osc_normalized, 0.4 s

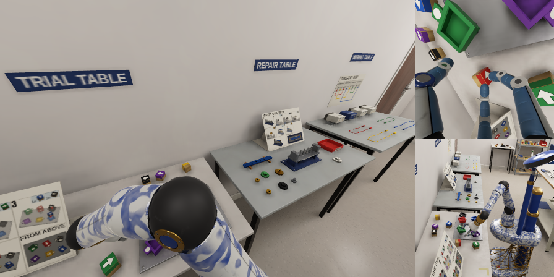R 409 388 92, 53 2 -85, -67 63 -40, 54, tips 0 -70 147, 15 9 147, -15 9 147. Base. Camera 28 130 678, 84 -20 -50, -23 -97 0

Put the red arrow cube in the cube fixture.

[-0.007, 0.140, -0.002, 0.315, -0.028, -0.167, 0.24, 0.000, 0.000, 0.000, 0.000, 0.000, 0.000, 0.000, 0.000, 0.000, -0.001, 0.002, 0.000]
